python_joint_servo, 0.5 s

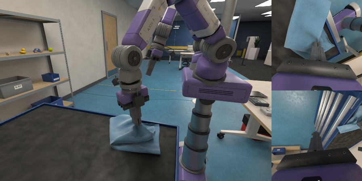R joints -42 44 13 112 -53 31 72, 336 195 1113, 26 24 -93, -42 90 12, 0. L joints 22 36 -37 97 10 46 80, 310 498 1010, -11 -11 -99, -67 -72 15, 2. Torso joints 372. Camera 192 892 1277, 28 -90 -35, -95 -30 0
right.servo_j([-0.727, 0.761, 0.232, 1.952, -0.929, 0.538, 1.263])
right.gripper.move(0.000)
left.servo_j([0.378, 0.627, -0.641, 1.698, 0.180, 0.802, 1.393])
left.gripper.move(0.002)
torso.move(0.372)

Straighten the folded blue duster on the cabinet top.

right.servo_j([-1.135, 0.927, -0.028, 1.937, -1.509, 0.243, 1.854])
left.servo_j([0.424, 0.725, -0.630, 1.593, 0.258, 0.926, 1.496])
left.gripper.move(0.000)
